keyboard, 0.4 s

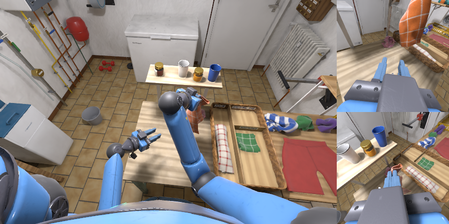R 126 490 433, 53 58 62, 76 0 -65, 2. L -65 692 360, 72 37 59, 63 0 -77, 34. Base. Head 6 54. Camera 917, 0 81 58, 100 0 0

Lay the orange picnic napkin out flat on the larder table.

R> a1 w1 i2 e2 j4 L> a2 s2 q1
